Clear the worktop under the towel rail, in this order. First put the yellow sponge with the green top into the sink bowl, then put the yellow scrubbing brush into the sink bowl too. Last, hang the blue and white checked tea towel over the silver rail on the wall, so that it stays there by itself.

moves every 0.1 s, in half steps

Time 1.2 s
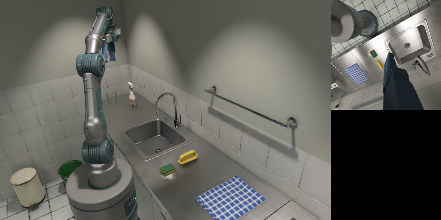C526 R417582589500600499523501597090e411565507

R499498496
R499502496
R499512496e501516504
R499528496e501534504
R499544498e501546504
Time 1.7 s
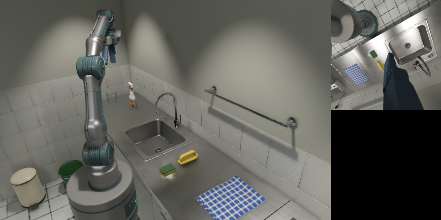C526 R417586589500600499523501597090e411568507

R499552498e499544496
R499552496e501542496
R499544496e499544498
R499538496e501544504
R499538498e499544504
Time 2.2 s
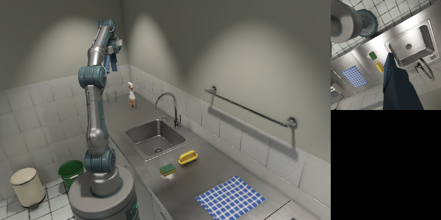C526 R417599589499600499523501597090e411579506

R499542498e501544502
R499542496e501544502
R499540496e501544502
R499538496e501544504
R499534496e500546508
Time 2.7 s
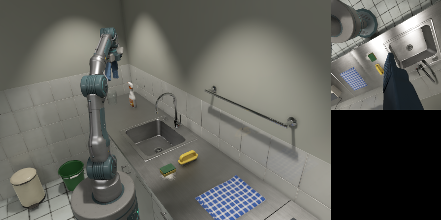C526 R417610589499600499523501597090e411590506

R499522496e500542513
hold
hold
hold
hold
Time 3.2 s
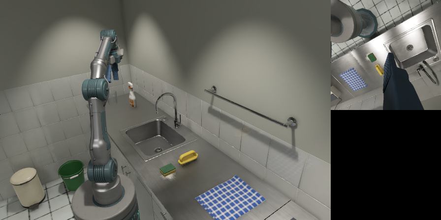C526 R417612588500600499523501597090e411595507

hold
R514524491500494500500
R531550484500490500500
R547572477500486500500
R556584472502482499500
R561594473502480499500
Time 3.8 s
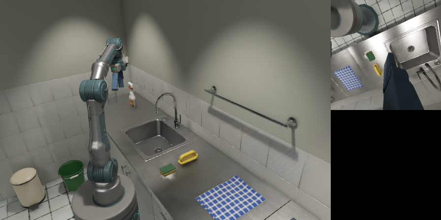C526 R424624586499600499515501599090e412593497

R561596473499480498500
R561596473499480498500
R559594474501478498500
R558594472501478498500
R558594472499480498500
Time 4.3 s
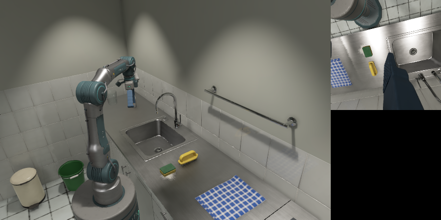C526 R441651578499600500494500600090e412592488

R561594473499480498500
R561594473499480498500
R558594472499480498500
R558594472500480500500
R559594474502480499500
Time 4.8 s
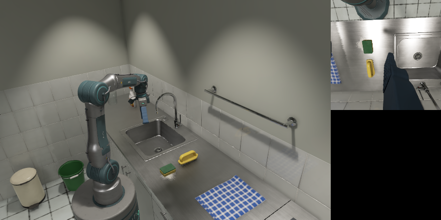C526 R457677572499600499477501597090e415592489

R559594474501480498500
R559594474501480498500
R559594474499480498500
R557596474499482498500
R554598477499482498500
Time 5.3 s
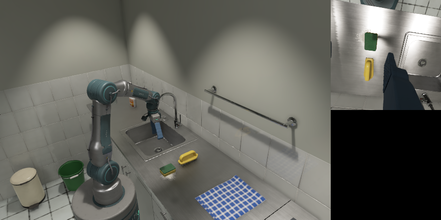C526 R471699566499600500461500592090e423594497

R546602480501484498500
R540606481501486498500
R533608484499488498500
R526608488499492498500
R517606493501494498500
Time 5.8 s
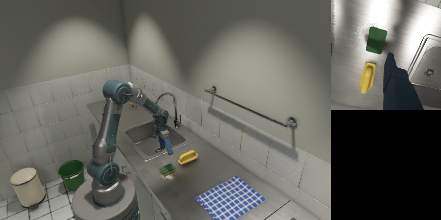C526 R482727561499600500450500586090e437600509

R511596495501496498500
R503576497
R499554498
R498528499
R498508499
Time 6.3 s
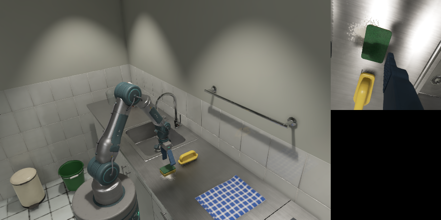C526 R485748560499600500447500585090e446607518

hold
hold
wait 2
R496494499
hold
R497496497
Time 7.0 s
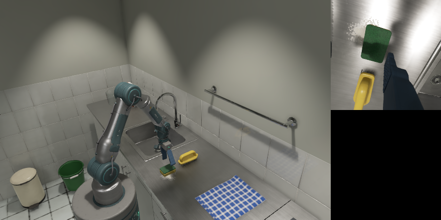C526 R485748560500600500448500585090e446607518

hold
hold
R496516501
R496534501
R497550503
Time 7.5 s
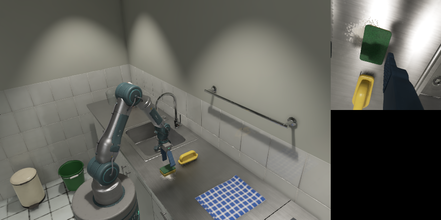C526 R484750560500600500448500585090e448608520

R497554503
R496556501
R496550501501502498500
R496538501
R496526499
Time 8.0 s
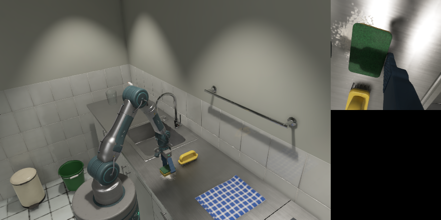C526 R484765561500600500448500586090e454616528

R498512499500500500500
hold
hold
hold
R498498499500500500460
R498498499500500500460
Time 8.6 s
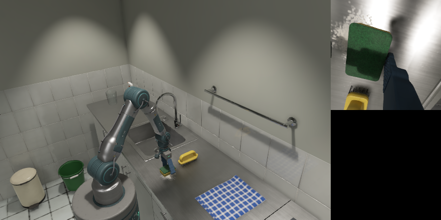C526 R484767561500600500448500586090e455617529

R498498499500500500460
R498496499500500500460
R498496499500500500480
R498498499
R498500499500500500495
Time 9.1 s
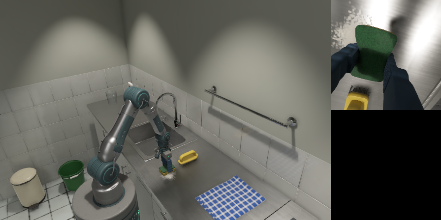C526 R484767561500600500448500586049e454617529

hold
R496490501
R495474504
R494456506502500499490
R492444507502500499490
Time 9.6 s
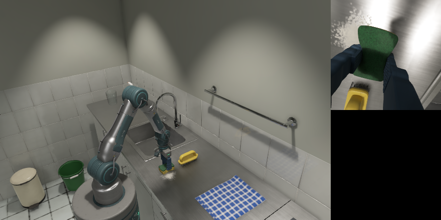C526 R484762562500600500448500586039e452614527

R492444507500500500507
R492454507
R495470506
hold
R498496499500500500497
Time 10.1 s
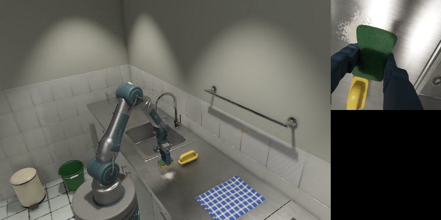C526 R483753564500600500448500586048e447610523

hold
hold
R498496499
hold
hold
R498498499500500500496
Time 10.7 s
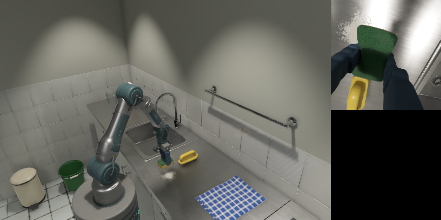C526 R483753564500600500448500586047e447610522

R498498499500500500509
R495498504
R486496529500498500500
R474494558500494500500
R465492584500492500500
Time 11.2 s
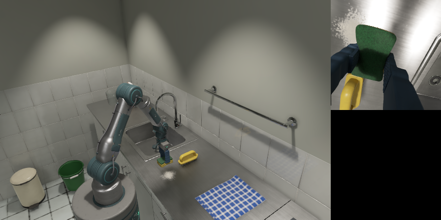C526 R480753570500600500447500585047e446611526

R460492596502492499500
R458492601502492499500
R456490601502492499500
R456490603502490499500
R456490603502490499500
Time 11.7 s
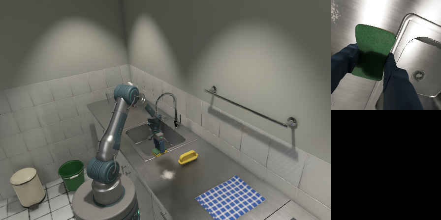C526 R470751596501600500441501580047e440616538

R456492603501492502500
R456492603501492502500
R458494603502490501500
R458498601502490499500
R458506601502492499500
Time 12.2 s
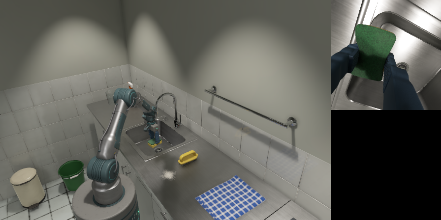C526 R460750623500600499434501575047e435627551

R458516601502492499500
R460532596502492501500
R462546589502492501500
R468564579502494499500
R472580567502494499500
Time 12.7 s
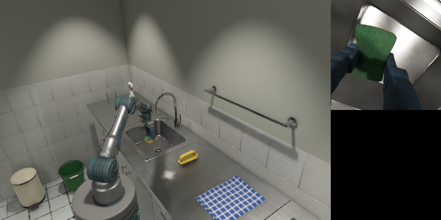C526 R450760647500600499429501571047e430647566

R480594550
R486602536504496501500
R492606521
R495608512
R499604504502500499500
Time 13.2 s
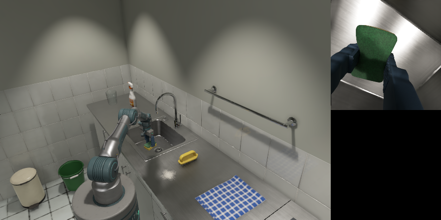C526 R447783656500600500427500569047e430672575

R500598500
R499580498
R499562498
R499542498
R501532498
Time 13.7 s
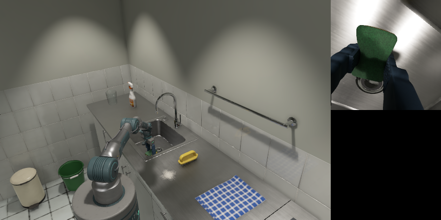C526 R447805656500600500427500569047e430689577

R499516498
hold
hold
hold
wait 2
R501496496
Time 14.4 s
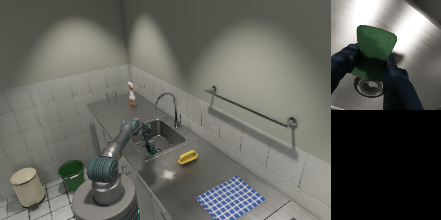C526 R447809656500600500427500569047e430691578

hold
hold
hold
R499498496500500500529
hold
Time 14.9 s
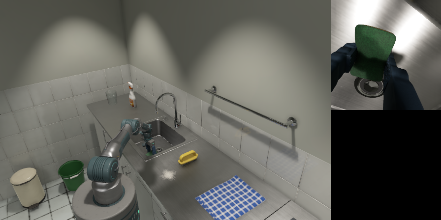C526 R447808656500600500427500569052e430691577

hold
hold
R498478499
R496448501
R495412504
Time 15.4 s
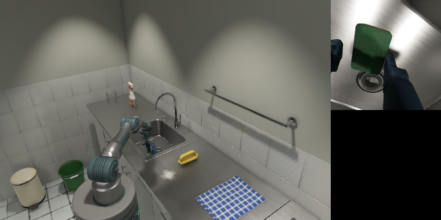C526 R447802657500600501427500569076e430687577

R496392499
R498384499
R499382496
R501382496
R504382493
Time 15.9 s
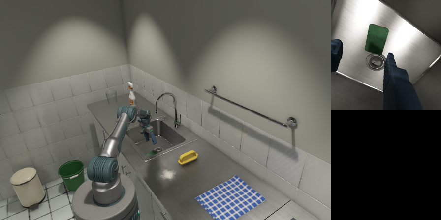C526 R447773657500600501427500569076e429665574

R510384484
R518388476498502501500
R529392466499504498500
R542402454499504498500
R553414442499506498500
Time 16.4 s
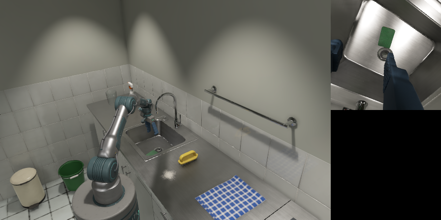C526 R454746649501600501429500570076e431644565

R563430433500506500500
R569446424499506498500
R573462419501508498500
R575476416501508498500
R579486415499508498500
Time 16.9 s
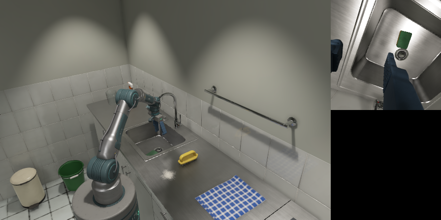C526 R472736629502600503434500575076e438627550

R579492415499508498500
R579496415499508498500
R577496416501508498500
R577496416501508496500
R576496414501508496500
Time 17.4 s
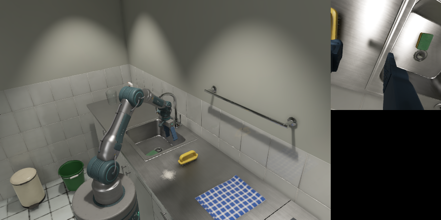C526 R493735608504600504439500579076e446620538

R576498414501508496500
R579498415499508498500
R577496416499508498500
R575496418501508498500
R568496423501508496500
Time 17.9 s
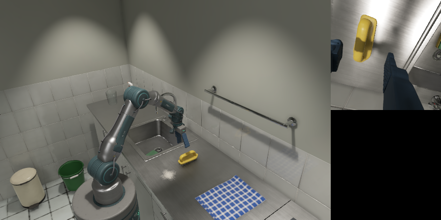C526 R513735587506600505445499583076e454616527

R559496434
R544498451499504498500
R526498469
R510498484499502498500
hold
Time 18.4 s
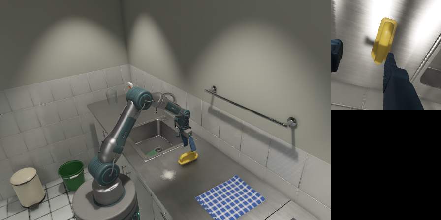C526 R522735578507600505447500585076e459616522

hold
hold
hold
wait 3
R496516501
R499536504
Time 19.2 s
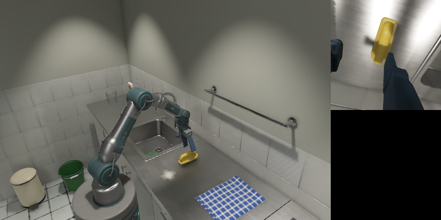C526 R522738578507600504447500585076e459616523

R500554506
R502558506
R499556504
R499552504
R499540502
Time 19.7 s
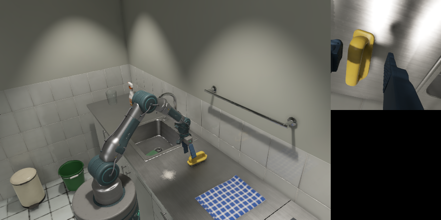C526 R523753580507600504447500585076e464624528

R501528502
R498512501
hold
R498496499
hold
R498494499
